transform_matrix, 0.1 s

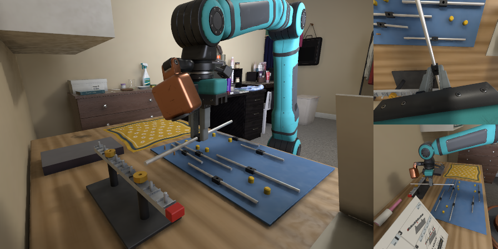R 764 -42 161, 0 0 -100, 0 100 0, 15. Base. Camera 1112 200 303, -75 -60 -27, -62 79 -3
matrix: -1.000 -0.003 0.001 0.764 -0.003 1.000 -0.001 -0.042 -0.001 -0.001 -1.000 0.161; gripper: 0.015
base: 0.000 0.000 0.000

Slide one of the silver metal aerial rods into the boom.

matrix: -0.985 0.171 0.000 0.832 0.171 0.985 -0.001 -0.023 0.000 -0.001 -1.000 0.162; gripper: 0.000
